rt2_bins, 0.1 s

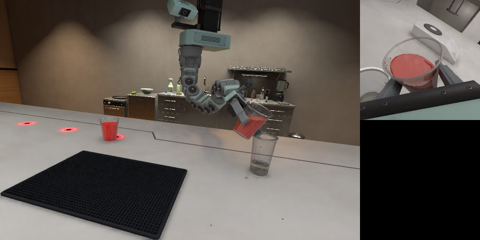R 224 773 1113, 23 88 -41, 82 5 57, 75. Base. Camera 654 1205 1262, -37 -90 -25, -93 36 6

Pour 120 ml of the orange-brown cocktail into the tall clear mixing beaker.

0 126 129 129 129 119 128 86 128 128 128
